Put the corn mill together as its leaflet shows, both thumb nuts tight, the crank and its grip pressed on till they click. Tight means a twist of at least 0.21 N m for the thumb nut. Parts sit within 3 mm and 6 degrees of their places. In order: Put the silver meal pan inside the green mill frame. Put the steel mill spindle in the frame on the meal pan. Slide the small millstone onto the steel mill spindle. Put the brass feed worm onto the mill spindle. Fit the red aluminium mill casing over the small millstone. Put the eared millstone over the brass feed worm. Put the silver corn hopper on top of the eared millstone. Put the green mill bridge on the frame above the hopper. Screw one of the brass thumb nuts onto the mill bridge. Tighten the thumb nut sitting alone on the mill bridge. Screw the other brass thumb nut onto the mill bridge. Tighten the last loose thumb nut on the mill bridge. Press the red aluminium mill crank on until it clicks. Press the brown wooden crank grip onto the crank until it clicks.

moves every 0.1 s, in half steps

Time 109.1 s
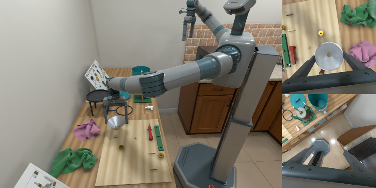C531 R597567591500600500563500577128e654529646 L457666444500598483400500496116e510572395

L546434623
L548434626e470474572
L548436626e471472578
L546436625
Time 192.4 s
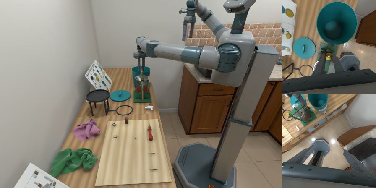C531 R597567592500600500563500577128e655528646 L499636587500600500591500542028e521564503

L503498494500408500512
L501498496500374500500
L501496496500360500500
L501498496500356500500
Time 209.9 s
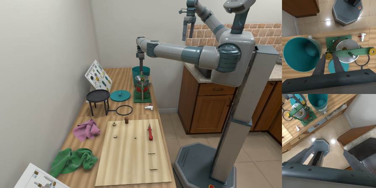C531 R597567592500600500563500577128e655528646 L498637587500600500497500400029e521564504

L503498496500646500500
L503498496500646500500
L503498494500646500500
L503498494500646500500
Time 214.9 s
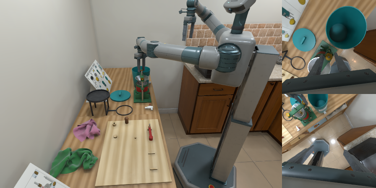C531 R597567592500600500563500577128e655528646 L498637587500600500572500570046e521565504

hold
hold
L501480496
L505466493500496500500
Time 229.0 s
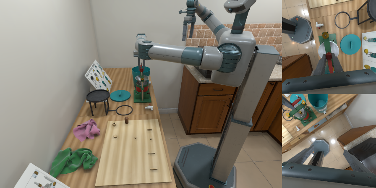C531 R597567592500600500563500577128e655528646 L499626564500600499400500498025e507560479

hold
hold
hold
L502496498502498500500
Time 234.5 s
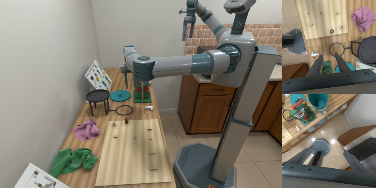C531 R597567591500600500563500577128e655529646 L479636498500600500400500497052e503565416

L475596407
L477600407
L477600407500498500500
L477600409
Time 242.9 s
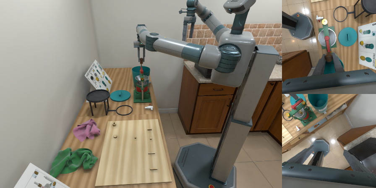C531 R597567592500600500563500577128e655528646 L499612583499600500400499496029e519552500

hold
hold
L500498500498500500500
L501500504
L501502508
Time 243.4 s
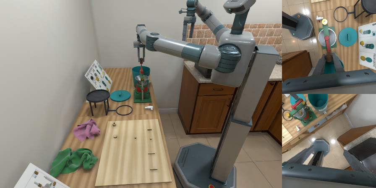C531 R597567592500600500563500577128e655528646 L499612584500600499400500496029e520552501

L501502508
L499504508498500502500
L499502508
L501504506
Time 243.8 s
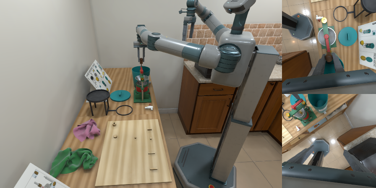C531 R597567592500600500563500577128e655528646 L498613586499600497400499496029e522553505

L500504502
L500508498
L501510496
L503510496
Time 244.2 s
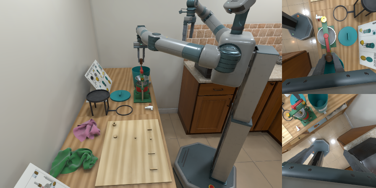C531 R597567592500600500563500577128e655528646 L498615586499600498400499496029e523553506

L501510496
L501514494
L501518494
L501498494
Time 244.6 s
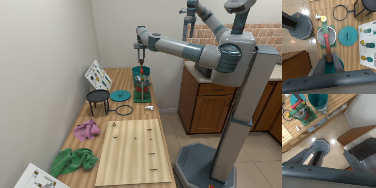C531 R598567592500600500563500577128e655528646 L498617586499600498400499496029e523554505

hold
hold
hold
hold
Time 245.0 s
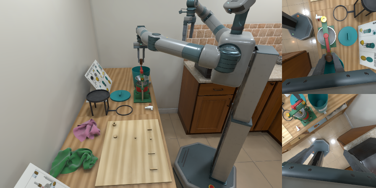C531 R597567592500600500563500577128e655528646 L498615586499600497400499496029e523554506

hold
hold
hold
L503496496
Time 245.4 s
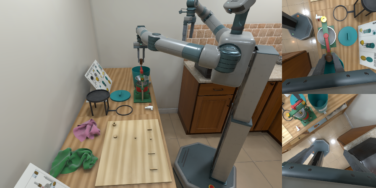C531 R597567592500600500563500577128e655528646 L498615586499600497400499496029e523554506

L505494497498502500500
hold
L505498497
L503504496498500502500
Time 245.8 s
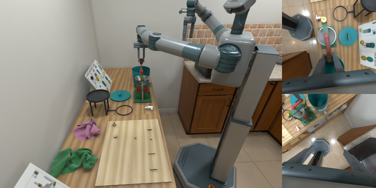C531 R597567592500600500563500577128e655528646 L499615586499600496400499497029e524553507

L501508494
L501510494
L501514494
L499518494
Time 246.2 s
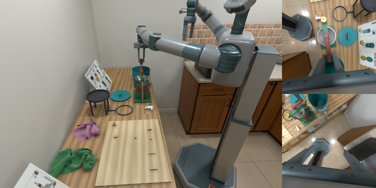C531 R598567592500600500563500577128e655528646 L499616586498600496400498497029e524554507

L501498494
hold
hold
hold
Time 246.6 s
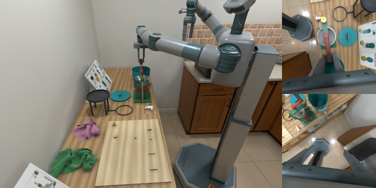C531 R597567592500600500563500577128e655528646 L498615586499600496400499497029e524554507

hold
hold
hold
L500500498
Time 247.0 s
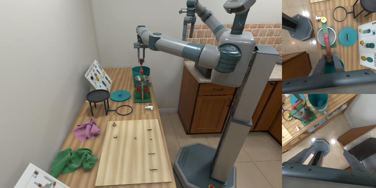C531 R597567592500600500563500577128e655528646 L498615586499600496400499497029e524553507

L500502498
L498502498
L497502495
L497502491
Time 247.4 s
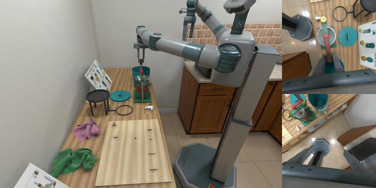C531 R597567592500600500563500577128e655528646 L498616587499600495400499497029e525554508

L500504490
L504504489
L508502489
L509502493
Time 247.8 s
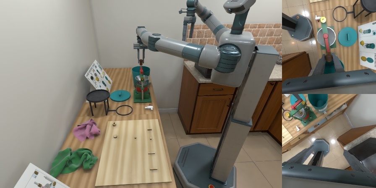C531 R597567592500600500563500577128e655528646 L498617586499600496400498497029e523554506

L509502497
L508502501
L504502503
L500502502
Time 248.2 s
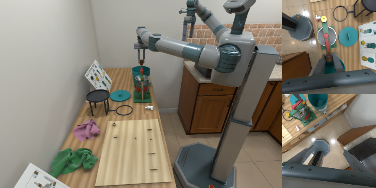C531 R597567592500600500563500577128e655528646 L499617587499600495400499497029e524555507

L496502499
L494502497
L495502495
hold
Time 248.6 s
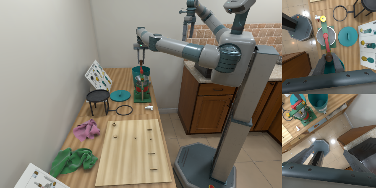C531 R597567592500600500563500577128e655528646 L498618587499600495400499497029e525555508

L499500494
hold
hold
hold
L503500496
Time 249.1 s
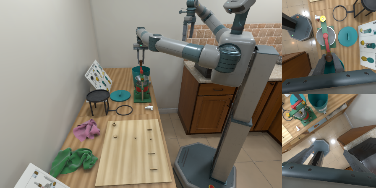C531 R597567592500600500563500577128e655528646 L498618587499600496400499497029e524555507

L503504496
L503508496
L503510496
L501510494
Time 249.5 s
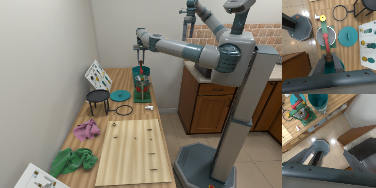C531 R597567592500600500563500577128e655528646 L498620587499600495400499497029e524556508

L501510494
L501510494
L501510494
L503510494
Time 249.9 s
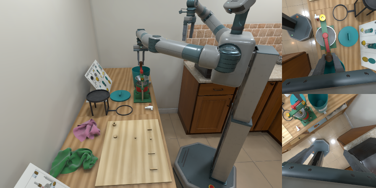C531 R597567592500600500563500577128e655528646 L498622586499600496400499497029e524557507

L503510494
hold
L501506494
hold
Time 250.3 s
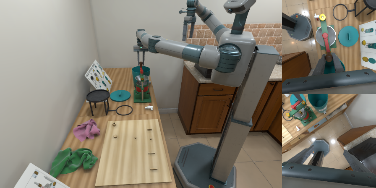C531 R598567592500600500563500577128e655528646 L498622586499600496400499497029e523558507

hold
L503506496
L505506497500502500500
L505506497500504500500
L505504497500506500500
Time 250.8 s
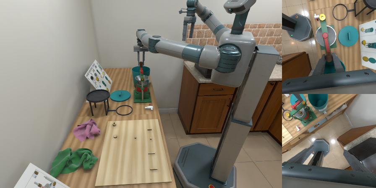C531 R597567591500600500563500577128e655528646 L498622586499600496400498498029e524558507

hold
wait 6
L501498496
hold
hold
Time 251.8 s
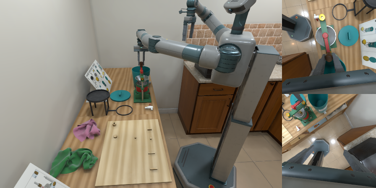C531 R597567592500600500563500577128e655528646 L498622587499600496400499500029e524558507

hold
hold
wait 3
L503498496500500500519
hold
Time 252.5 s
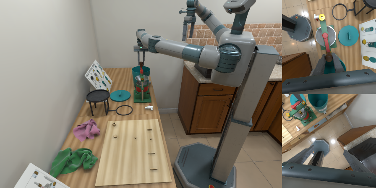C531 R597567592500600500563500577128e655528646 L498622587499600496400499500030e524558507

hold
hold
L501494494
L503482494
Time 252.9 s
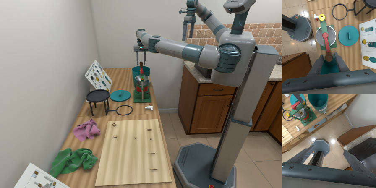C531 R597567592500600500563500577128e655528646 L498622587499600496400499500048e524557507

L503466494
L501438494
L504418487
L520408465
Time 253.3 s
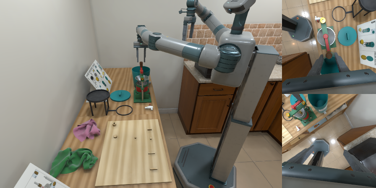C531 R597567592500600500563500577128e655528646 L498612586499600496400499500048e524553507

L541412440
L561424417
L571438402
L571450402
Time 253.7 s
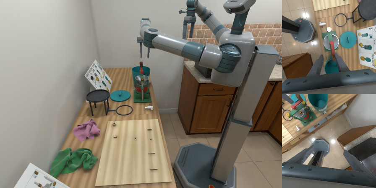C531 R597567591500600500563500577128e655528646 L507600574498600496400498500048e516546493

L566460412e467468421
L552468432e480462440
L539478450e489468458
L524488467
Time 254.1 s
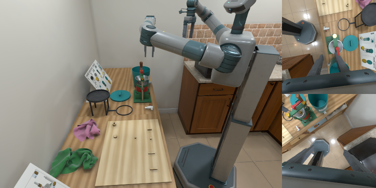C531 R598567592500600500563500577128e655528646 L515596563498600496400498500048e511540482

hold
hold
L503498494
hold
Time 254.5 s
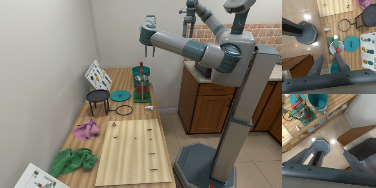C531 R597567592500600500563500577128e655528646 L516595562499600496400499500048e511539480

L503498496
hold
hold
hold
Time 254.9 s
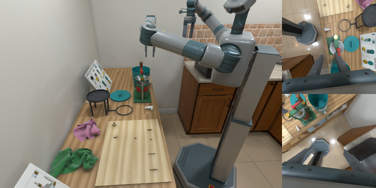C531 R597567592500600500563500577128e655528646 L516595562499600496400499500048e511539480

hold
hold
hold
hold
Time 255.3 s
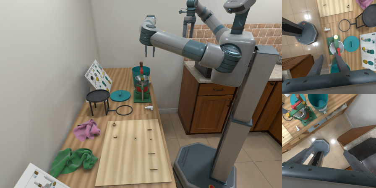C531 R597567592500600500563500577128e655528646 L516595562499600496400499500048e511539480

done
